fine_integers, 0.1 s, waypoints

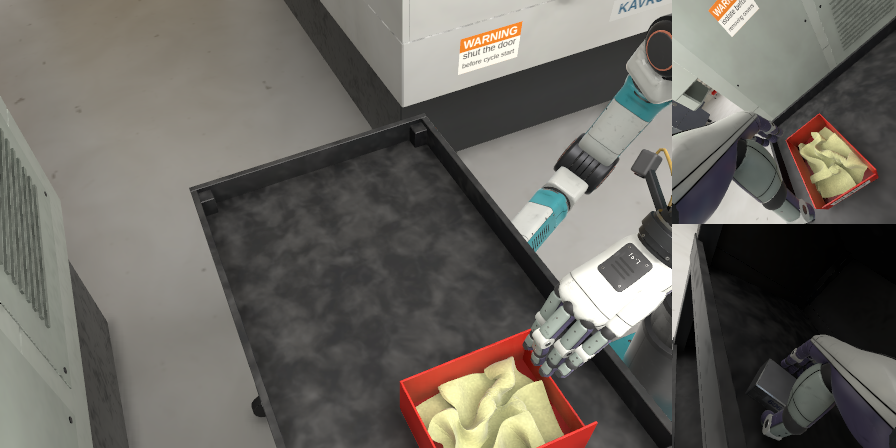R 467 -63 557, 10 10 -99, 74 65 14, 67, tips 15 7 122, 21 88 123, 4 88 123, -13 89 119, -28 89 104. L 511 164 1082, 0 0 -100, -100 0 0, 93, tips 15 10 122, 21 -103 119, 4 -104 123, -13 -105 119, -28 -102 98. Camera 853 438 1698, -19 -64 -74, -93 36 -8
46703,-6305,55686,12661,28076,2046,6656,1502,679,12204,2086,8821,12290,434,8849,12341,-1259,8901,11937,-2767,8891,10431,51100,16401,108233,22207,-22215,-5,9310,1502,999,12196,2117,-10341,11905,401,-10421,12294,-1251,-10542,11943,-2833,-10152,9841

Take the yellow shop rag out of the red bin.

46698,-6230,55656,12702,28050,2116,6750,1509,678,12205,2091,8814,12292,439,8883,12342,-1261,8903,11939,-2766,8895,10384,51125,16468,108232,22205,-22227,2,6972,1504,974,12202,1651,-10341,11904,543,-4284,9836,-1003,-3766,9339,-2176,-4700,9301
